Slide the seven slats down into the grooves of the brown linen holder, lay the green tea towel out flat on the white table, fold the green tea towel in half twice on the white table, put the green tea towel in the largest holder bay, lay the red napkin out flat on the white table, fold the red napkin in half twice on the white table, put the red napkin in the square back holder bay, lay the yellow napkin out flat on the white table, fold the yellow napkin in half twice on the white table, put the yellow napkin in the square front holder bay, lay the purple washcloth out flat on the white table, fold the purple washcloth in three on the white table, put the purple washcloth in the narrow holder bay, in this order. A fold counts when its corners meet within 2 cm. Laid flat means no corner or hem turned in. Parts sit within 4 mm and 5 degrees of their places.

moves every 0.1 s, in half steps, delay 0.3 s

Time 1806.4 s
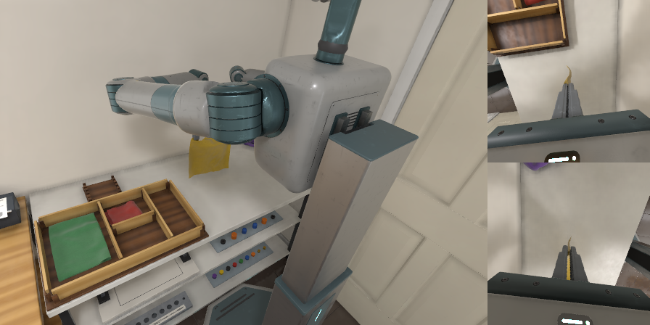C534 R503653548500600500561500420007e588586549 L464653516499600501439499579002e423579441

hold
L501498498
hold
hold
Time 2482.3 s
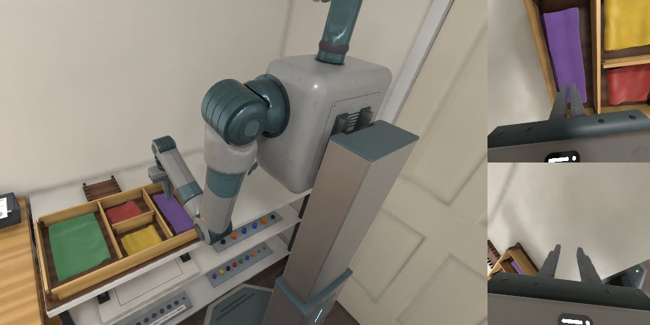C534 R522683505463593508590538480040e591572553 L445697463500599512421507439008e497659394

L538486444506500509500
L537488445506500509500
L534490448507498508503
L527492458505498506500
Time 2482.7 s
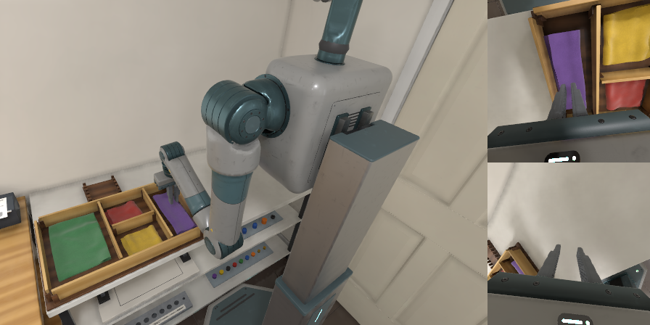C534 R522683505463593508590538480040e591572553 L451695454495598517421506439012e506661383

L521494469505500504500
hold
L506496492
L502498497500500500500
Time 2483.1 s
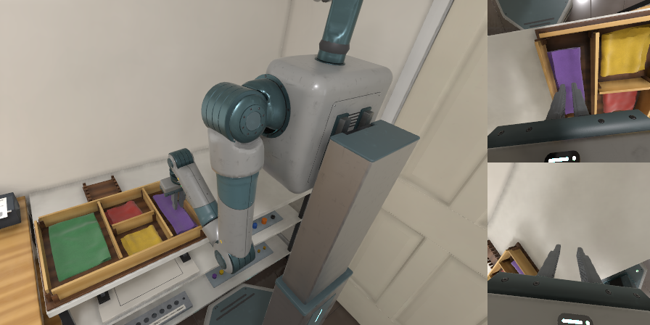C534 R522683505463593508590538480040e591571553 L457693446490597520421504439015e515661373

hold
hold
L496500505498498499500
L492502511500496497500
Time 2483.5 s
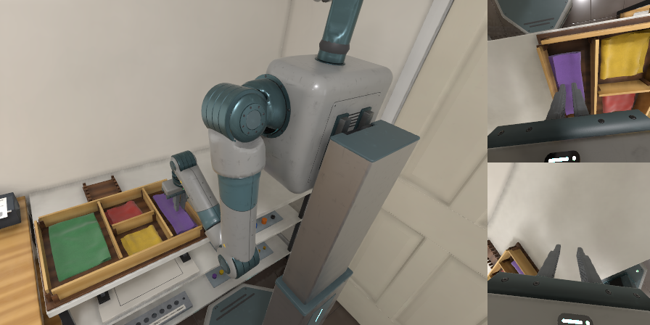C534 R522683505463593508590538480040e591571553 L459693444489597521420504440015e517661370

L482506527498492496500
L476510537498488493503
L471510548496486492500
L467512553496484492496
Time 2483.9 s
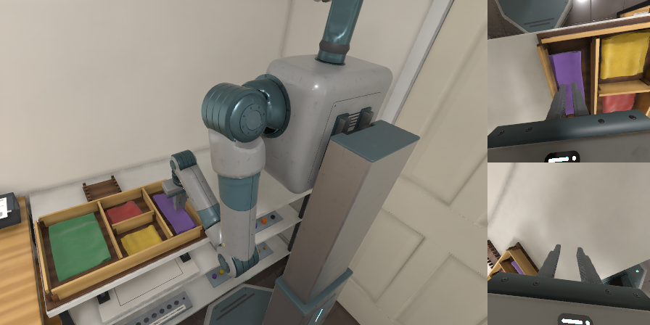C534 R522683505463593508590538480040e591571553 L458693445489597520421504439015e516661371

L466512555494484491500
L464512553494484491496
L466512555496484492500
L465512556496484492500
